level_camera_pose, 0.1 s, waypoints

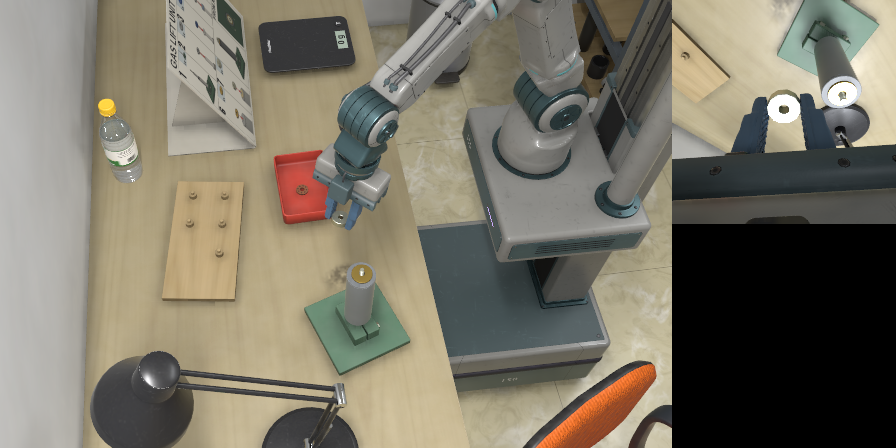R 30 1060 715, -15 98 -11, 85 7 -52, 28. Camera 1341, 2 83 55, 100 -2 0
R508765429485598489585507448028

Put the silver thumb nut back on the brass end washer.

R515764416495600497589503454000
